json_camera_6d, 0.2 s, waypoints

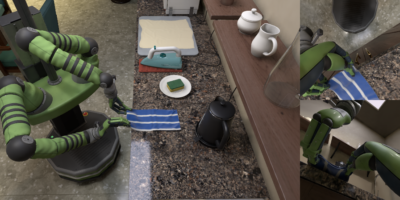R -118 134 1158, 99 3 13, 12 -65 -75, 0, tips 15 36 146, 23 50 143, 6 48 144. L -117 55 1228, 76 46 46, 65 -52 -55, 0, tips 14 -36 146, 22 -50 144, 6 -50 143. Camera 991, 1 -65 -76
{"right": {"position": [-0.118, 0.134, 1.158], "rotation": [-0.062, -0.759, 0.648, 0.124, -0.650, -0.749], "gripper": 0.000, "thumb": [0.015, 0.036, 0.146], "index": [0.023, 0.050, 0.143], "middle": [0.006, 0.048, 0.144]}, "left": {"position": [-0.117, 0.055, 1.228], "rotation": [0.011, -0.717, 0.697, 0.655, -0.522, -0.547], "gripper": 0.000, "thumb": [0.014, -0.036, 0.146], "index": [0.022, -0.050, 0.144], "middle": [0.006, -0.050, 0.143]}}

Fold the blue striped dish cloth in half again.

{"right": {"position": [-0.125, 0.129, 1.152], "rotation": [-0.061, -0.762, 0.645, 0.223, -0.641, -0.735], "gripper": 0.001, "thumb": [0.016, 0.051, 0.145], "index": [0.021, 0.042, 0.140], "middle": [0.006, 0.043, 0.141]}, "left": {"position": [-0.123, 0.049, 1.222], "rotation": [0.008, -0.716, 0.698, 0.687, -0.503, -0.524], "gripper": 0.000, "thumb": [0.016, -0.050, 0.144], "index": [0.021, -0.041, 0.140], "middle": [0.006, -0.047, 0.142]}}
